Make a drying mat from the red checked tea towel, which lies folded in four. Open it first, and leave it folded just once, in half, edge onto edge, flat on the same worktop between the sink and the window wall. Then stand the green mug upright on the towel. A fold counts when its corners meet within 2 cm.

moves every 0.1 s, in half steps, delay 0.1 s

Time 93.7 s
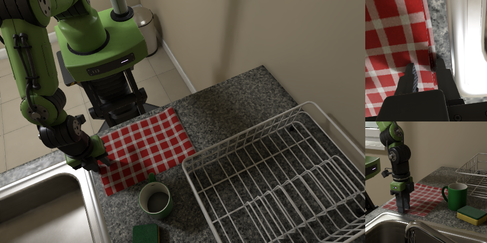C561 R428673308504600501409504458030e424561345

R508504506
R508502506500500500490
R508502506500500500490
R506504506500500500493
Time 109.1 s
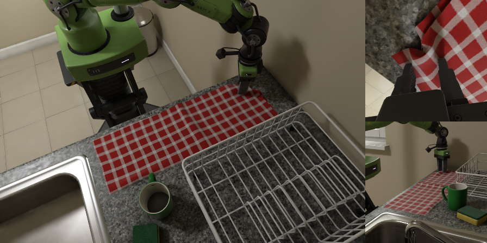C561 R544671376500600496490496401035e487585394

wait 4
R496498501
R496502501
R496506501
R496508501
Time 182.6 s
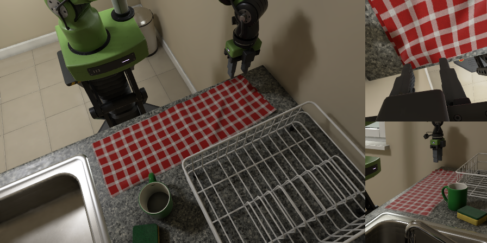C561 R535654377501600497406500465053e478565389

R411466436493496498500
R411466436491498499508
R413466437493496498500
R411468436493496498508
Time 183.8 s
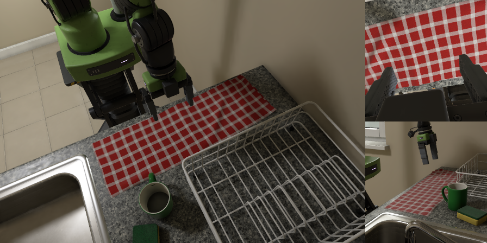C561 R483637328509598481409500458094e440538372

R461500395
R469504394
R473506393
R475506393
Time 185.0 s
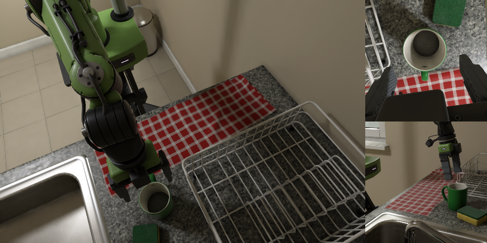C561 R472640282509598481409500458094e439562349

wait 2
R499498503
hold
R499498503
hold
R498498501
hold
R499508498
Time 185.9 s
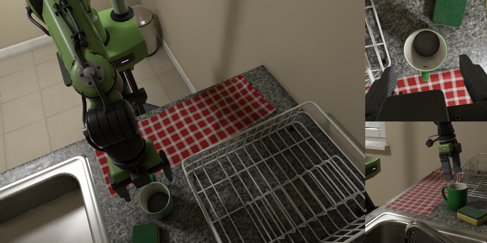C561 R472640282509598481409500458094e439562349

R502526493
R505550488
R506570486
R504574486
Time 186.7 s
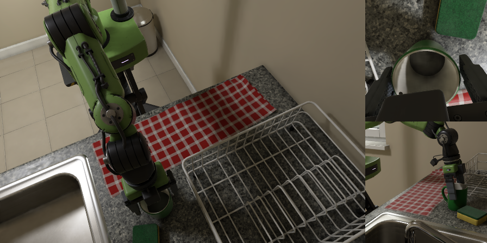C561 R474660278509598481409500458094e442578343

R500506500
hold
hold
R496498501500500500466
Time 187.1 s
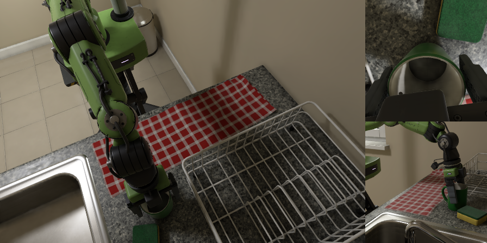C561 R475663277509598481409500458094e443581342

hold
hold
hold
hold
hold
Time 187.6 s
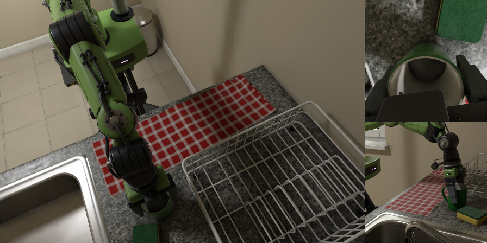C561 R475663277509598481409500458082e443581342

hold
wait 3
R499476503
R496458508
R491454532
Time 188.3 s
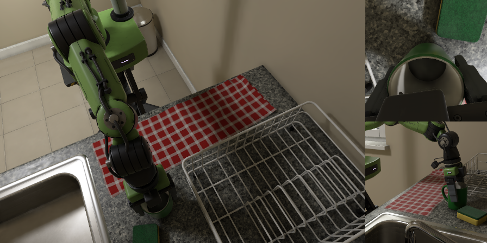C561 R475661277509598481409500458082e443580343

R483462560
R479476582
R474488592e474426531
R475496596
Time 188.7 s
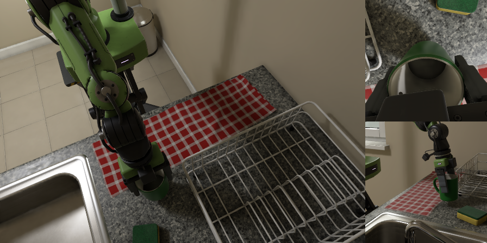C561 R472655291509598481409500458082e439564348

R475496596
R476496598
R477496595
R477502582
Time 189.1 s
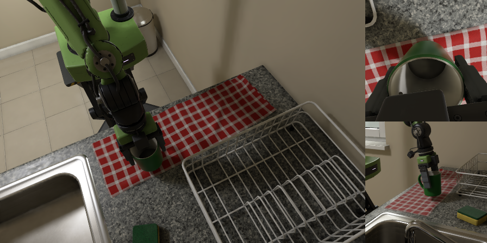C561 R466655314509598480409500458082e434548358

R482510564
R489524539
R495532516
R497528505
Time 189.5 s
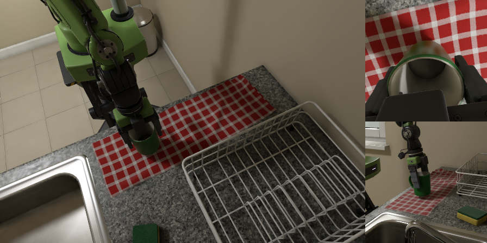C561 R464659323509598481409500458082e434546360

R499516503
R497504503
hold
hold
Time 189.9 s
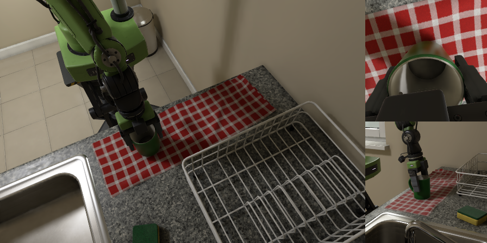C561 R464662323509598481409500458082e435549357

hold
R498500501500500500512
hold
hold
hold
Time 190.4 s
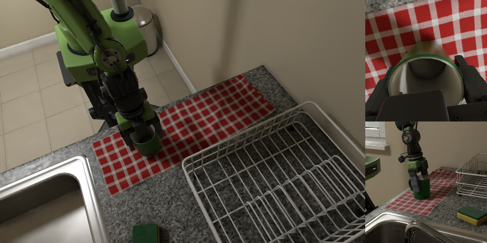C561 R464663323509598481409500458082e435549357

R498500501
hold
hold
hold
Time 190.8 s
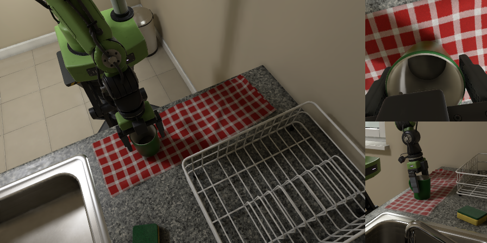C561 R464663323509598481409500458094e436549357

R495480504
R494458508
R492434515
R489418520
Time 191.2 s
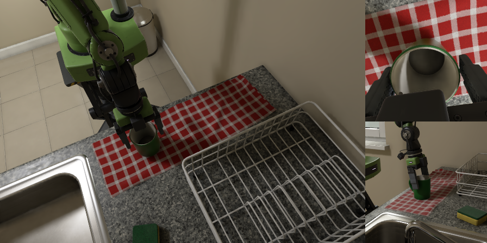C561 R463655324509598481409500458094e433543362

R484414530
R479420540
R478432544
R480442542
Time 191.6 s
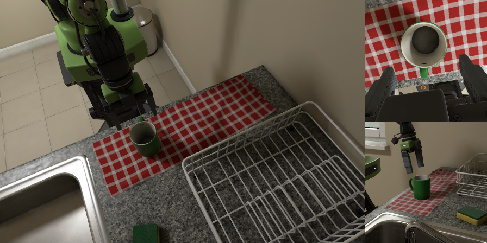C561 R459638332509598481409500458094e427532376

R483458533
R488474521
hold
hold
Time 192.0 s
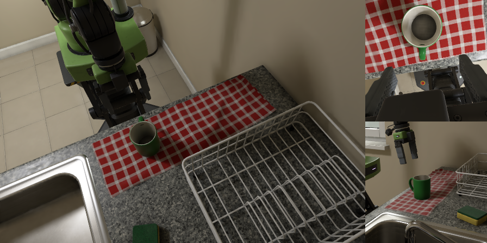C561 R457632337509598481409500458094e424528383

R498498501
hold
hold
hold
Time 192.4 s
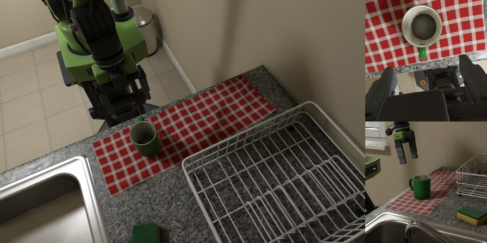C561 R457632337509598481409500458094e424528383

hold
hold
hold
hold
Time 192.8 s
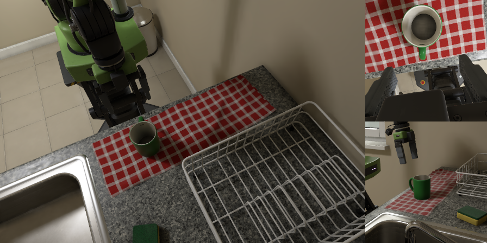C561 R457632337509598481409500458094e424528383

hold
hold
hold
hold
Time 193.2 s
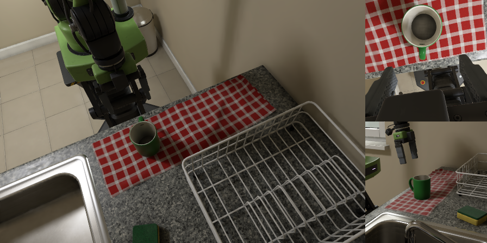C561 R457632337509598481409500458094e424528383

done
